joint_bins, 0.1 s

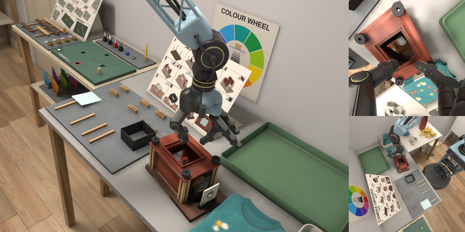R joints 22 36 -12 101 11 43 7, 637 -349 187, 1 0 -100, 69 -73 1, 31, tips 0 -28 175, 30 124 157, 0 27 178, -30 123 159. Torso joints 531. Camera 55 -749 768, 62 52 -59, 69 -72 10

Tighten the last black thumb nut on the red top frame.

121 126 122 133 133 127 150 52 128 128 128 128 128 128 128 128 128 128 129 127 128
